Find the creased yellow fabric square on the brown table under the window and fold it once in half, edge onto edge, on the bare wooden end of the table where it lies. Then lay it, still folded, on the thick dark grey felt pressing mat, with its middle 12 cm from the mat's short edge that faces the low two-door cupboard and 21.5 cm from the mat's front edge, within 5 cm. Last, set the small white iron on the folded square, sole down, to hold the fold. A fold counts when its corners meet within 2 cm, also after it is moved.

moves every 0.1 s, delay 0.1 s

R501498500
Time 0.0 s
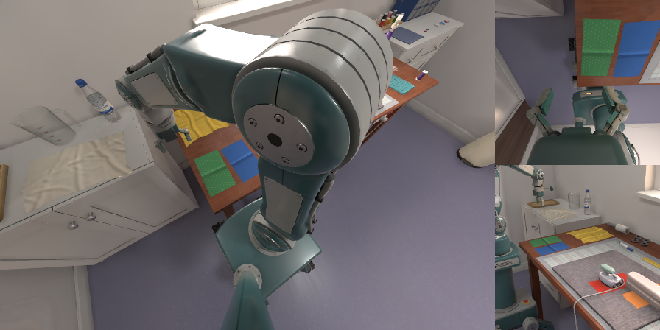C562 R444608326500600500585500552070

B495500500
B484500500
B469500500
B455500500
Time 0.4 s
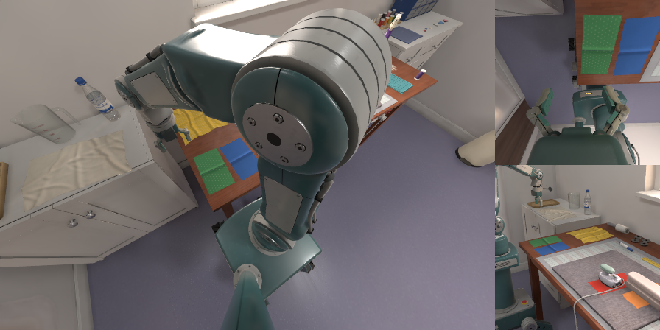C561 R445608324500600500584500554070

B446500501
B444500501
R502499500 B448500500
B456500500
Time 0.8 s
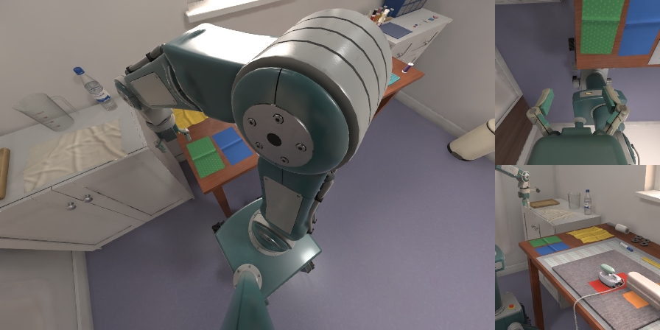C561 R444608321500600500584500554070

B468500500
B483500500
B496497500
B502488500
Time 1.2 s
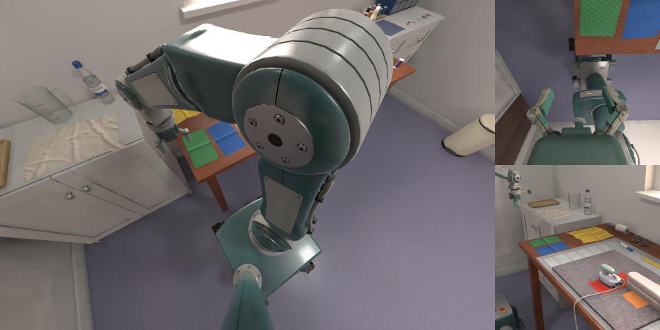C561 R446602324500600500584500555070

B502475500
B500462499
B499451498
B500444498
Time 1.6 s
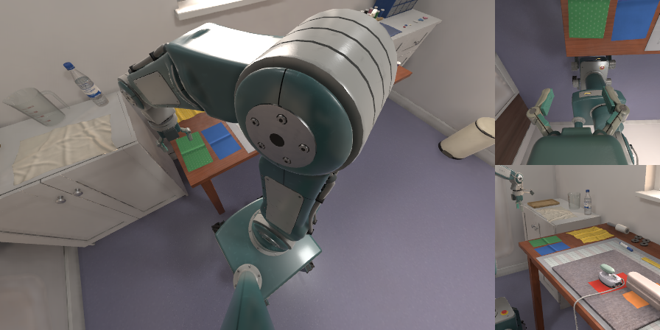C561 R449610329500600500584500555070

B500440498
B500438498
B500439498
B500443498
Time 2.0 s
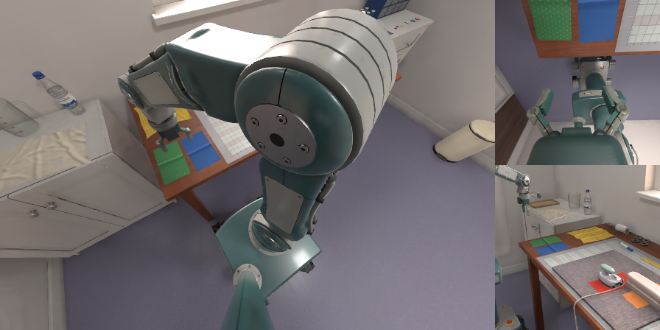C561 R449609327500600500583500555070

B500448499
B500456499
B500466499
B500477499
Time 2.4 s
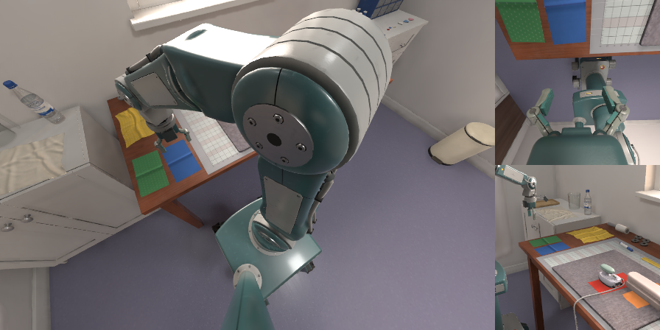C561 R446608327500600500584500555070

B501489499
B507499500
B519502500
B534501500
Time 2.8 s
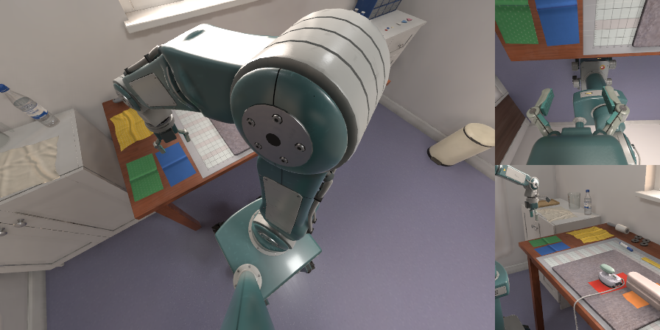C561 R442607326500600500584500554070

B546498500
B554498500
B557498500
B555499500
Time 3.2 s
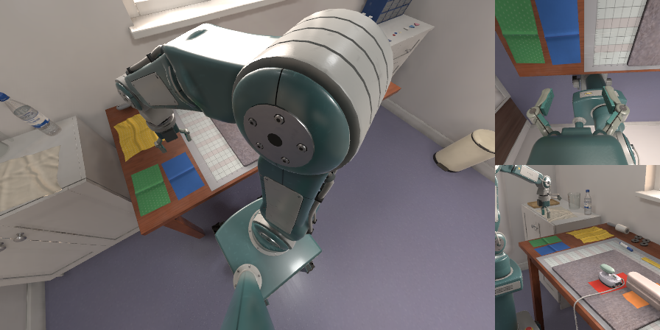C562 R444610330500600500585500553070

B548500500
B537501500
B523501500
hold
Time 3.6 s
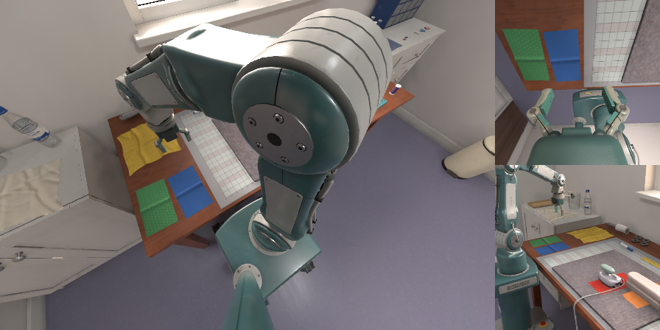C561 R446604326500600500584500554070

hold
hold
hold
hold
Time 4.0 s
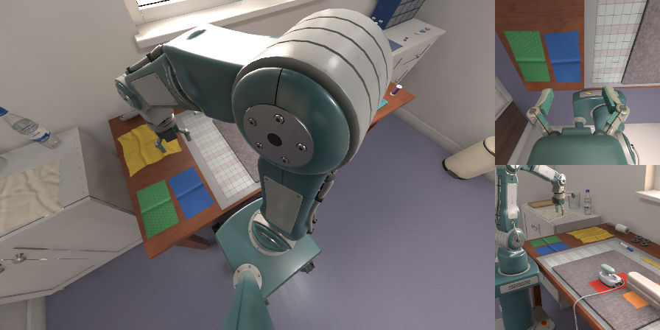C561 R444609326500600500583500556070

R486506501500500500475
R468514502500501500500
R456520504
R449523504500501501500
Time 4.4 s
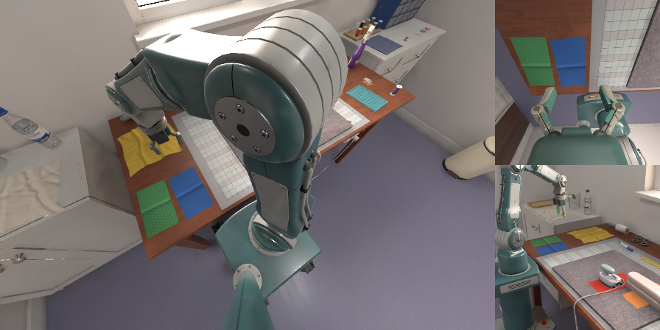C561 R435613326501600500584500555056

R446525504500501501500
R445525504
R446524504500501501500
R447524504500502501500
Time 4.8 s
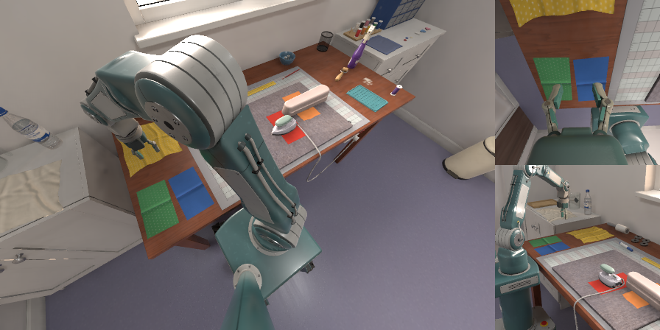C561 R411625327501600500584500554045

R447525504
R447524504501501501500
R455520503501501501500
R465516502500501501500
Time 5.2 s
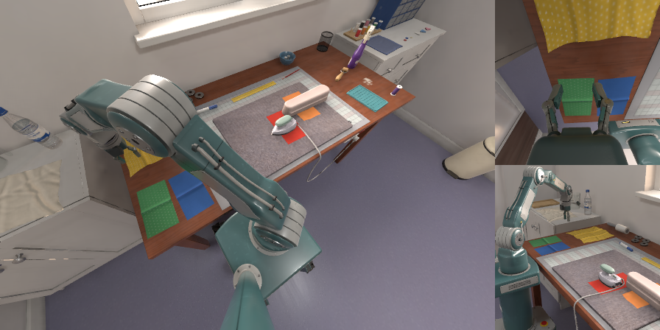C561 R387636328501600500585499552045

R481508502
R494501501
hold
hold
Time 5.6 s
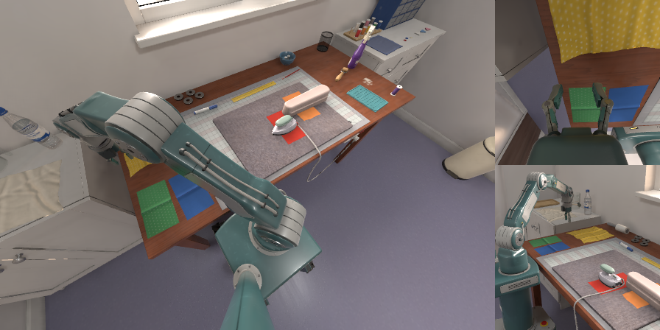C561 R380640329500600500586500552045

hold
hold
R502497499
R503496499
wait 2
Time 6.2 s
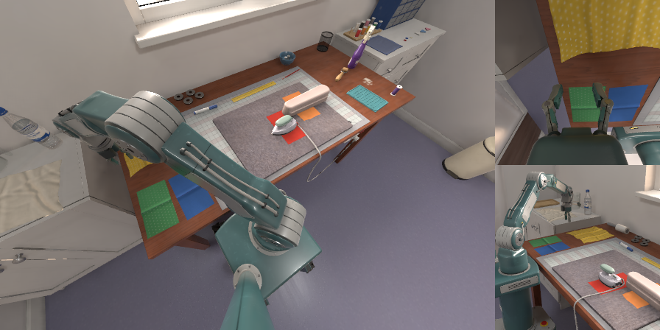C561 R380639329500600500586500552045

R501499500500500500475
R497507500500499500500
R492518499500498500500
R488529499500496500500
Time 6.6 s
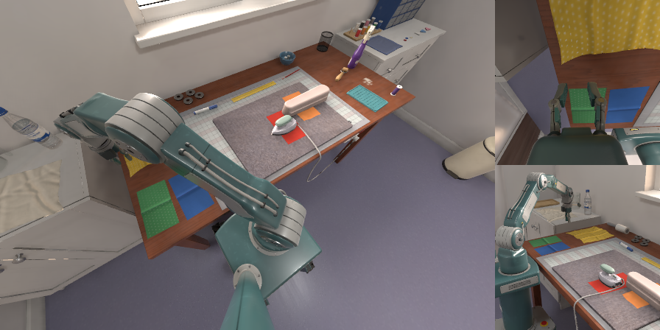C561 R379642329500600500585500552023

R485536499500494500500
R487537500
R492533500500498500500
R497526499
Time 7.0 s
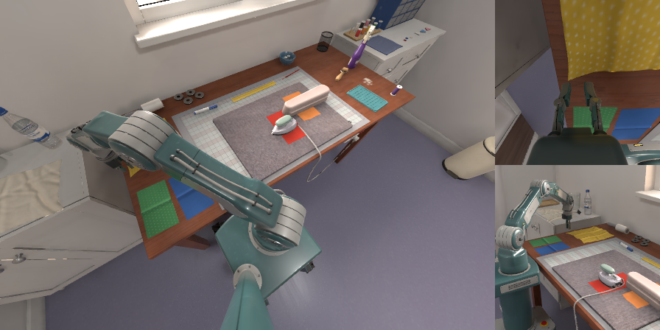C561 R373658329501600500582500557020

R500518499
R502509500
R502504500
R502502500
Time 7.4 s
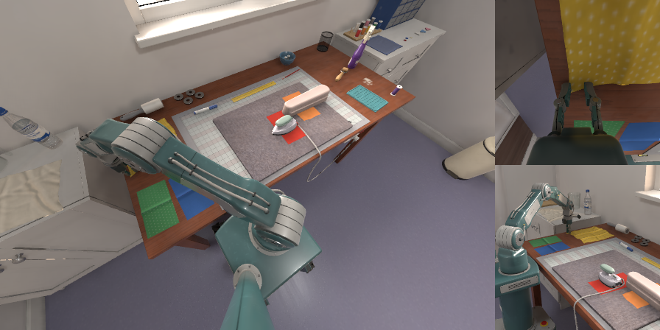C561 R372665328501600500581500558020

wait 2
R501502500500499500490
R501502500500497500490
R502502500500496500490
R502502499500496500494
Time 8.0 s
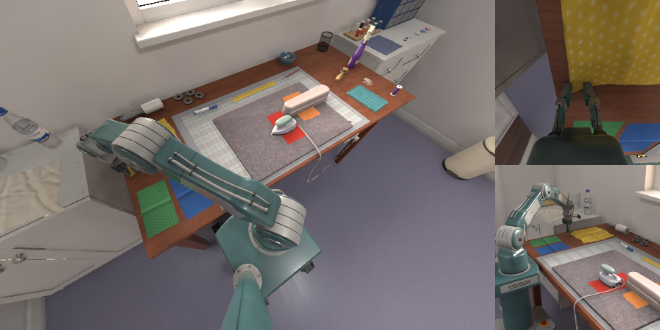C561 R372665329500600500580500560012

R502502499500496500495
R503500500500496501500
R509491503498500503500
R516480508496505505500
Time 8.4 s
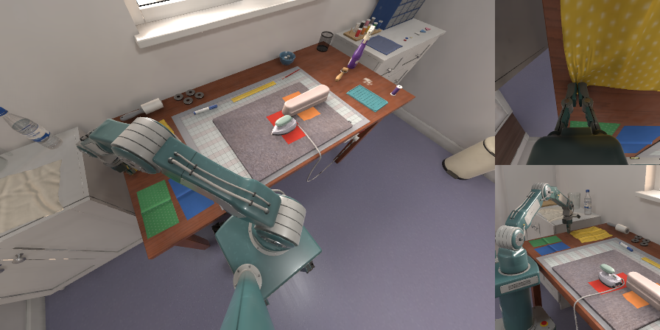C561 R372665329500600500577500564002

R522473514494506508500
R528474518492504511500
R534478521491502513500
R536483523491501514500
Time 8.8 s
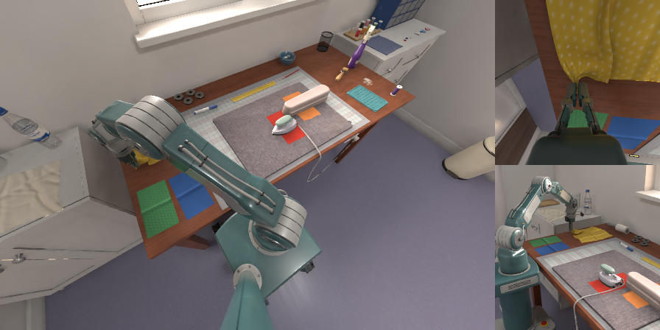C561 R380657333491599493580512559002

R537493524491500514500
R538502524490500513500
R537510523490500513500
R535515522492499513500
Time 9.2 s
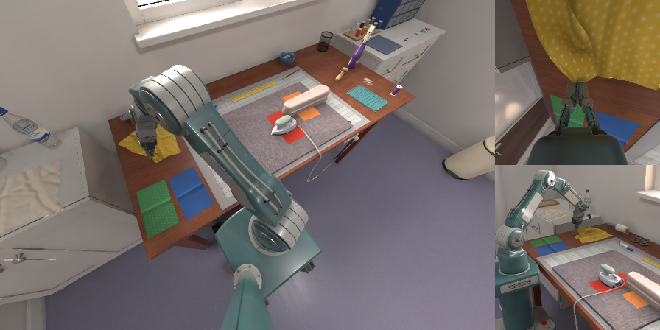C561 R397653345468592478575539553002

R533517521494499510500
R529516518496500506500
R522513513498500504500
R514508508499500502500
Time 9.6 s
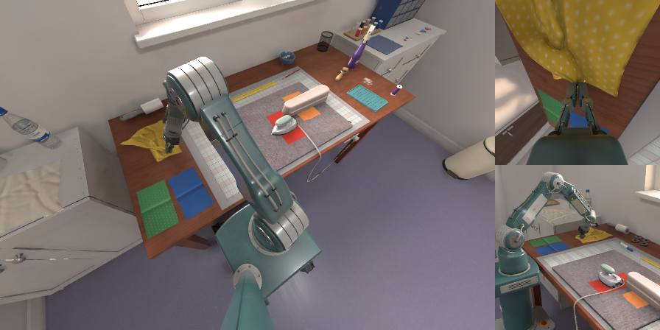C561 R411661355456584469568554549002

R508503504499500501500
R503500501
hold
hold
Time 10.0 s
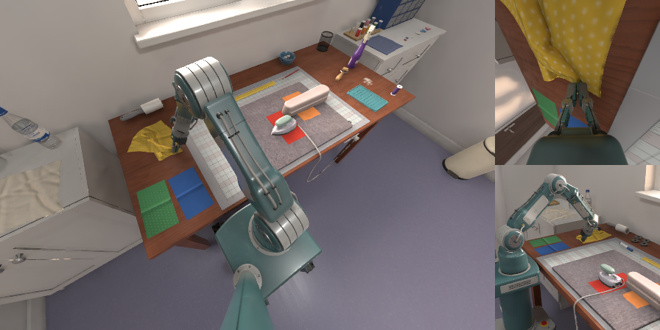C561 R414664357454582467567557548002

R501496500500500500522
R501495500
R501495500
R501493500501500499500
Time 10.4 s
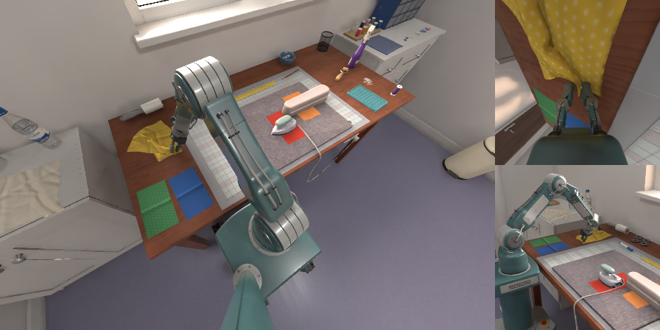C561 R414663357454582467567557548020

R502481502503500496500
R501468504505500493500
R486464509509501493500
R468469514512501493500
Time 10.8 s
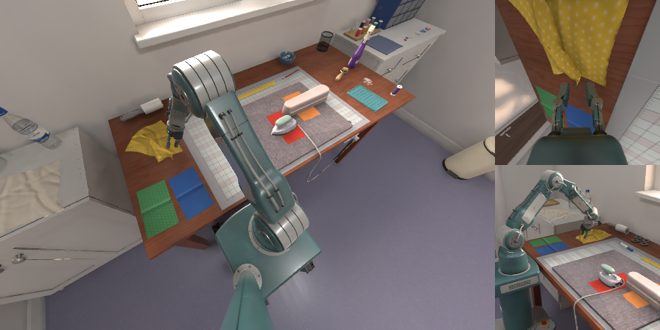C561 R413653359459587473571549551024

R456476517514502495500
R453481517515503497500
R451483517515503498500
R451483517514503498500
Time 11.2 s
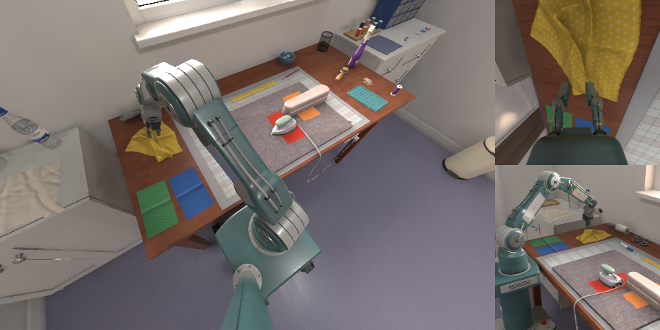C561 R393644366465593493575532557024

R451484517514503498500
R453484517514502498500
R459486515512502498500
R468489512509502499500
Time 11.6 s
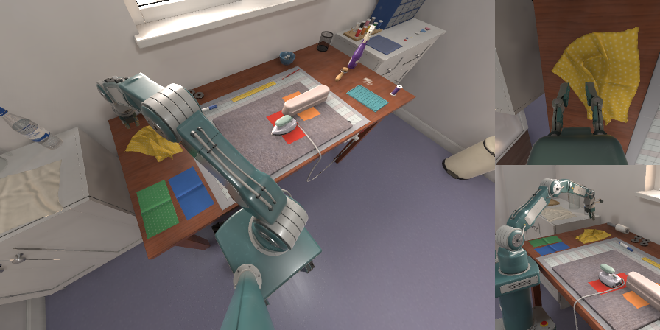C561 R372637373468594514578518560024

R482493506506501500500
R495497502
hold
hold
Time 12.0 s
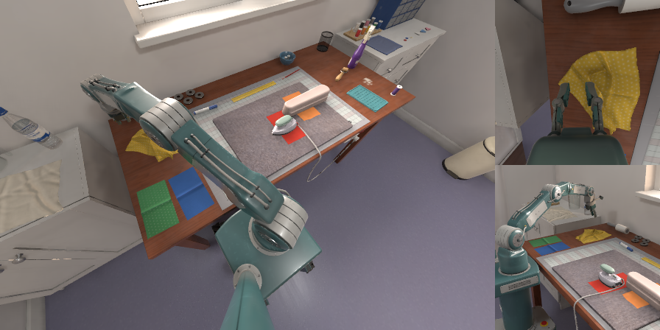C561 R365635375469593521579513560024

R496508491500498498496
R490519481501496495500
R485528473502494494500
R484530471502494493500
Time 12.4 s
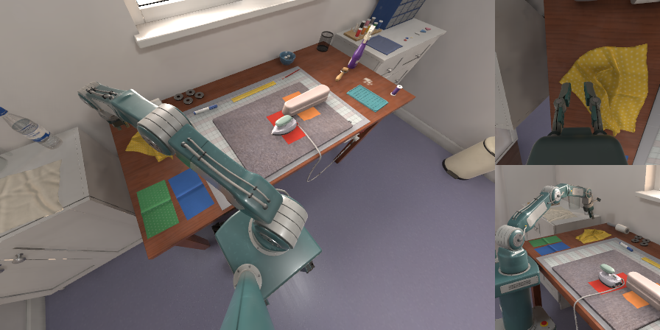C561 R362641370473594520577509563020

R485528473502494493500
R488521479502495495500
R494511488
hold
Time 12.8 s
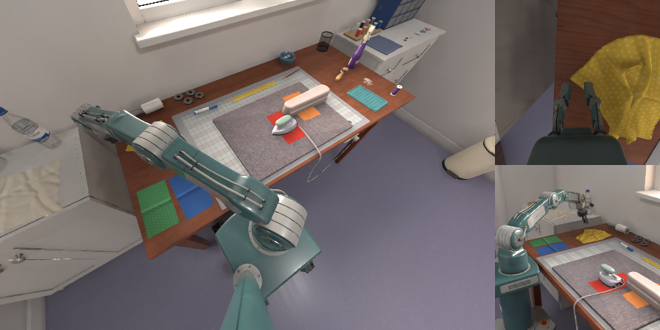C561 R355653359479596521572500569020

R502498499
hold
R501499500
R501508500
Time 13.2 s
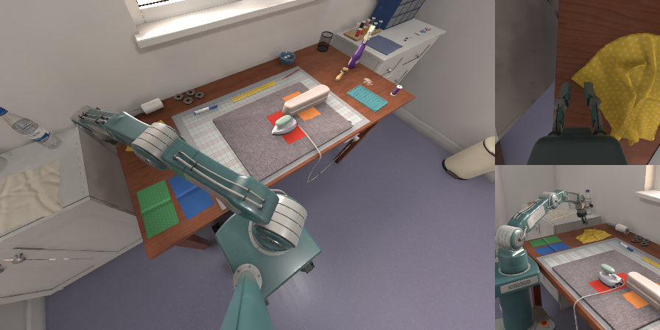C561 R355653359479595521572500569020

R501518500
R501522500
R501520499500500500500
R501515499
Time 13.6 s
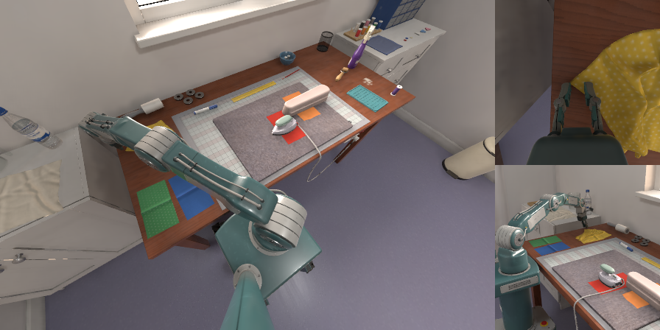C561 R355662359479596521572500569020

R501511500
R501505501500500500500
hold
R502503499
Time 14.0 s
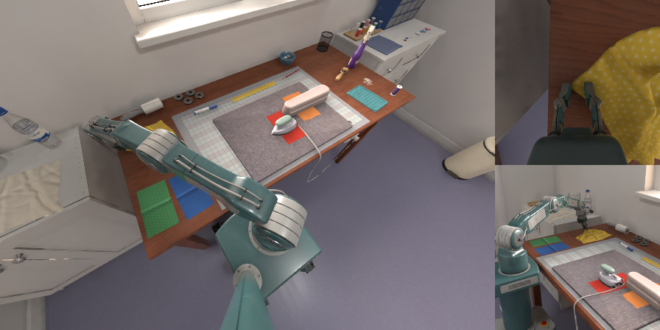C561 R355665359479595521572500569020

hold
hold
R502503499499498500490
R502503499499497500490
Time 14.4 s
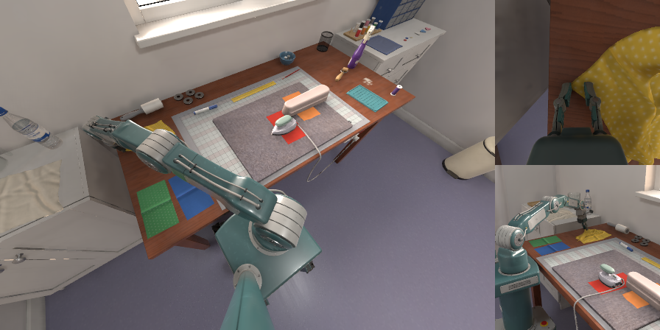C561 R355665359479595521572500570020

R502503499500496500490
R501503499500496500494
R501503499499496500495
R502501500499496500500
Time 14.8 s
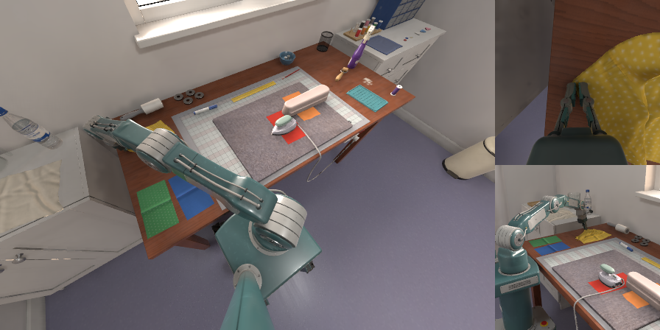C561 R355665359478595521568500573002

R507492506498497503500
R512482514497497506500
R517474523498493506500
R521474528500489503500
